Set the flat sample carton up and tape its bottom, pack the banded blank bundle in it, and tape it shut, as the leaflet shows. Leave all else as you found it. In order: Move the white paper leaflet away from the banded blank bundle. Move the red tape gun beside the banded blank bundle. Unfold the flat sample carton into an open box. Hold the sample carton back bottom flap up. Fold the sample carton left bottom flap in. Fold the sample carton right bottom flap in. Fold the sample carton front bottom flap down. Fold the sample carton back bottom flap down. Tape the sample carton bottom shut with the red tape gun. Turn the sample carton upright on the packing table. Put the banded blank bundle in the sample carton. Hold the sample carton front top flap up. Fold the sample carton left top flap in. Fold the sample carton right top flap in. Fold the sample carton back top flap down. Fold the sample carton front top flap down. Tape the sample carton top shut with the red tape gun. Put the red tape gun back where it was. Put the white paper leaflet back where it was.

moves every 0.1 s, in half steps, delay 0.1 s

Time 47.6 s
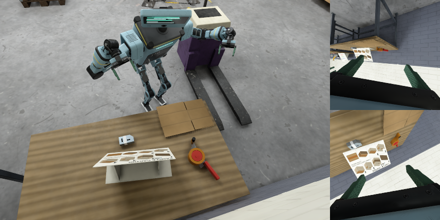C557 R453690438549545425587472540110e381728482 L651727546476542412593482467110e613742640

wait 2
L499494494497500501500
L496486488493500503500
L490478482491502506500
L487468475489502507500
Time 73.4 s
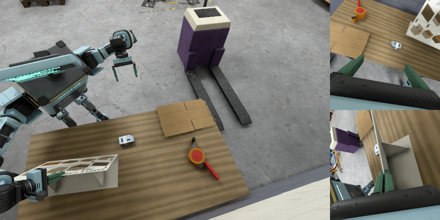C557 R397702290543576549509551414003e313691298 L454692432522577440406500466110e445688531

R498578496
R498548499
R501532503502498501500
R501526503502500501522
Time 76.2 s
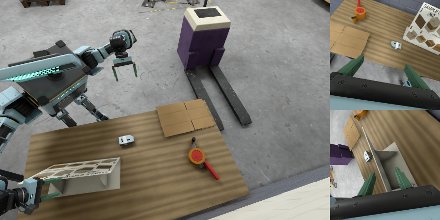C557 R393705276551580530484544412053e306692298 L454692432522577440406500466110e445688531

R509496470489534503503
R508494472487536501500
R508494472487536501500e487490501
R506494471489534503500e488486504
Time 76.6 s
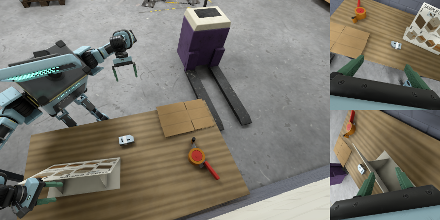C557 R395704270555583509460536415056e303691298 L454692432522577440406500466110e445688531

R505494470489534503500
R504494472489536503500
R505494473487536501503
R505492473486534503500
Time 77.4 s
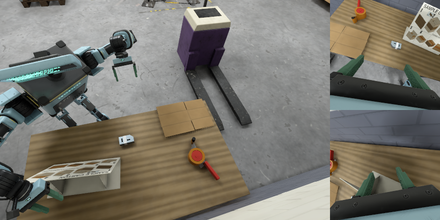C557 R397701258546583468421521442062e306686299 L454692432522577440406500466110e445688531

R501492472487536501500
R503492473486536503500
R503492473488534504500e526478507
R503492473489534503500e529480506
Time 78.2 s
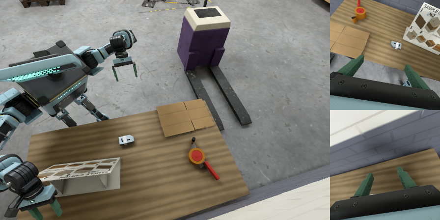C557 R397699248523578442403512478065e315682301 L454692432522577440406500466110e445688531

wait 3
B501501501
B504503502
B509507504
B514511506
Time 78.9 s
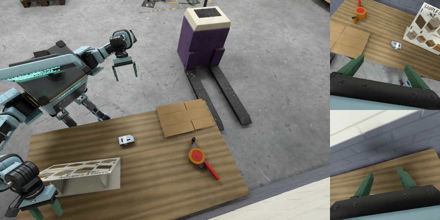C557 R399698249524578442403512477065e318682301 L455691433522577440406500466110e447688532

B518515508
B522519510
B526522512
B529525514
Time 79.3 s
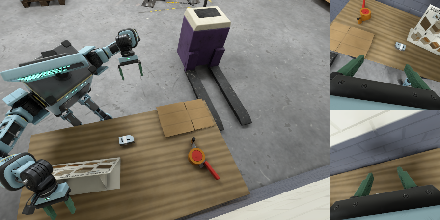C557 R415699252525578442404512475065e334682302 L466691437524577440407500463110e456688537

B532528515
B536531517
R502500501 B539532518
B541534519
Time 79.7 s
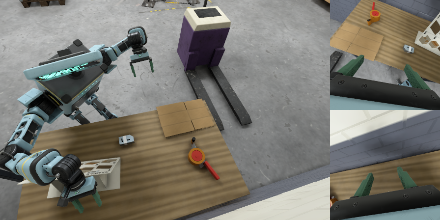C557 R444698258528578444405512470065e362682304 L485691446527577442409500459110e471688545

B542536520
B544538521
B545539522
B546540522
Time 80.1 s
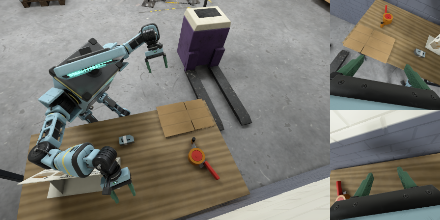C557 R479699268531578445407512464065e395682309 L510691458530577443412500453110e490688557

B546540522
B547539522
B546538521
B545538521
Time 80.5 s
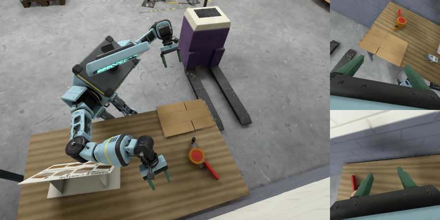C557 R517699282535578448410512458065e430682317 L535692473534577445415500447110e508688570

B543537521
B541536520
B539533518
B536531517
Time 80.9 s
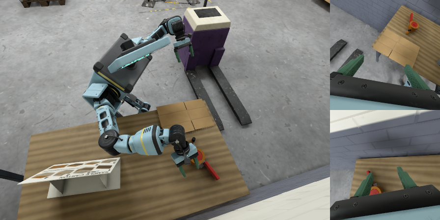C557 R551699296538578450413512453065e461682326 L557692488537577448418500442110e524688583

B533528515
B530525514
B526521512
B522519511
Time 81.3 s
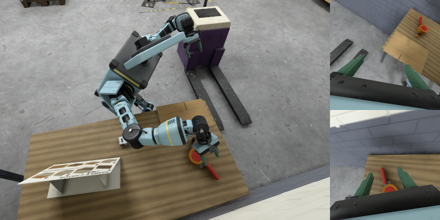C557 R576699308540578452415512449065e483682333 L573692500539577449421500439110e535688593

B518515508
B514511506
B509508504
B505504503
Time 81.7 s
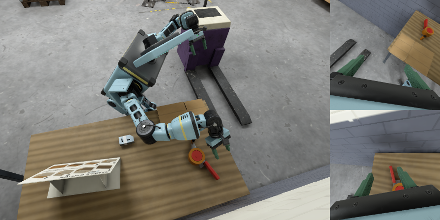C557 R588699315541578453416512447065e494682337 L581692507540577450423500437110e540688598

hold
hold
hold
hold
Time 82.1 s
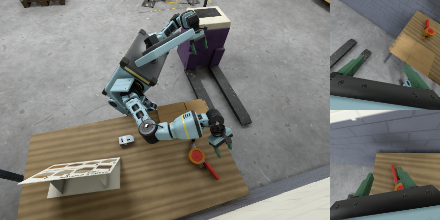C557 R589699315542578453416512447065e494682337 L581691507541577450423500436110e540688598

hold
hold
hold
R501520503
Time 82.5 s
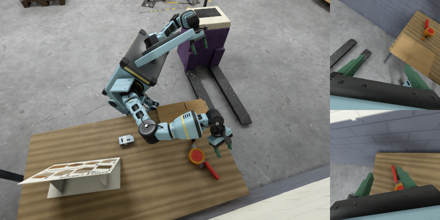C557 R589699315542578453416512447065e494682337 L581692507541577450423500436110e540688598

R504542505
R506564506
R506574506502500501500
R502578504505500508500
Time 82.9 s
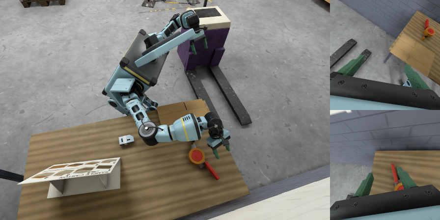C557 R590711317541578453416512447065e494687336 L581692507541577450423500436110e540688598

R500578504510500514500e509518501
R498582506512500515500e511518502
R497588505511500516500e517524503
R498594503512500519500e517528506
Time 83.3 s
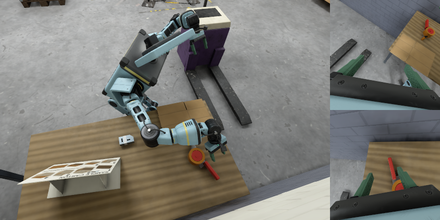C557 R590729318532585459415507448065e496692336 L581692507541577450423500436110e540688598

R498598503513498517500e517530506
R497600505513498517500
R497590505511500516500
R498556503
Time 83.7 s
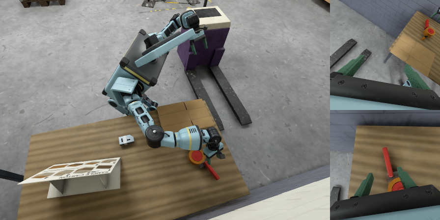C557 R589750319521592467415500447065e501699338 L581692507541577450423500436110e540688598

R500518500
R500500500500500500500
hold
R498506499500500500493
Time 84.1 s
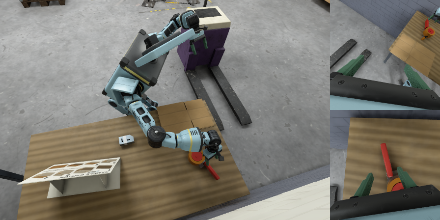C557 R589752319520593468415500447065e502700338 L581692507541577450423500436110e540688598

R496538491
R493572481
R495578478500502500500e500528500
R500566481e507520504
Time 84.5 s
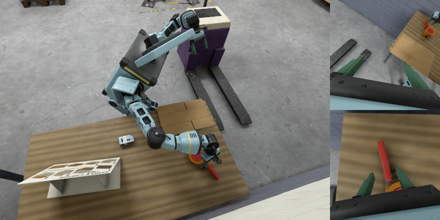C557 R588764315519593468415500448058e501705338 L581692507541577450423500436110e540688598

R507552485
R509544486
R506528490
hold
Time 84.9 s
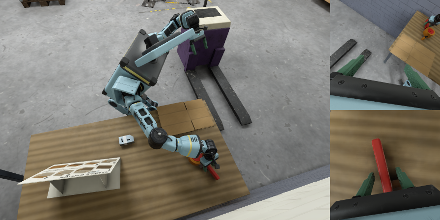C557 R590774312519593468414500448058e504709339 L581692507541577450423500436110e540688598

hold
hold
hold
R500500500502500501460
R500500500502500501460
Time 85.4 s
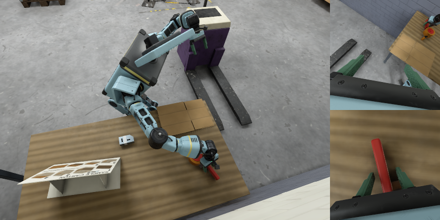C557 R590774312520593468415500448056e504709339 L581692507541577450423500436110e540688598

R500500500500500500460
R500500500500500500465
hold
hold
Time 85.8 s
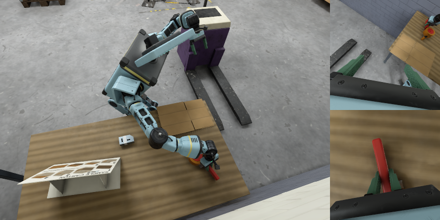C557 R590774312519593468415500448022e504709340 L581692507541577450423500436110e540688598

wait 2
R500472500
R499446502500500500500
R495438508500492500500
R487452518502484501500
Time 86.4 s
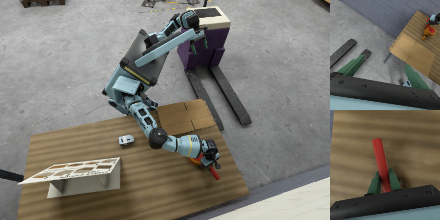C557 R590767313520592468415500447022e502706338 L581692507541577450423500436110e540688598

R480470525502476501500
R477482533502468501500
R474490538501464503500
R473490540502464501500e464490482
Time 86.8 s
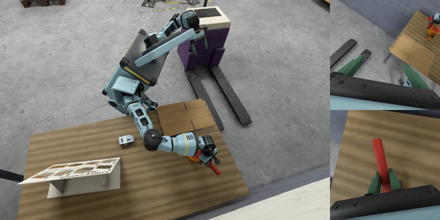C557 R585761318527592472428500431022e493704333 L581692507541577450423500437110e540688598

R473492540503462502500
R471492538502462504500
R471492538501464503500
R474492538501464503500
